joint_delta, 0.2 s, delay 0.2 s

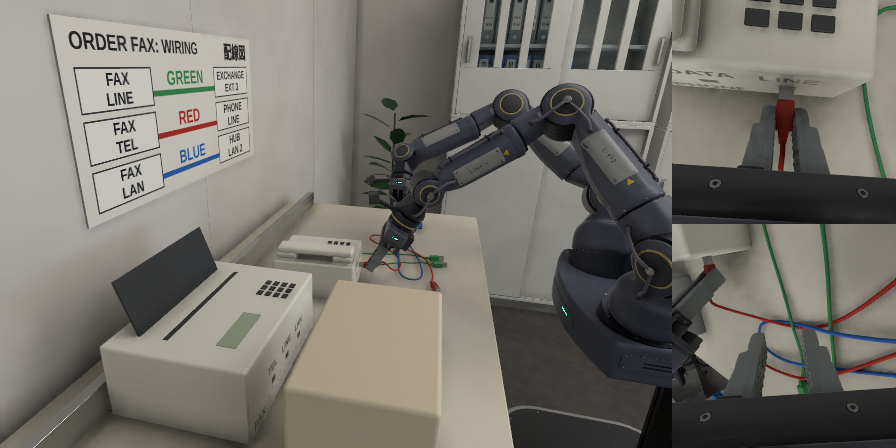R joints 9 50 10 70 20 63 -12, 587 -95 81, -1 71 -70, 1 -70 -71, 28. L joints -53 65 -60 89 45 28 -11, 616 80 46, 50 4 -87, 9 -100 0, 13. Torso joints 417. Base. Camera 459 1021 492, 24 -91 -34, -97 -26 2

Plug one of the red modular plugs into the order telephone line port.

R500501500499500500500500 L505502500492499502501487 B500500500
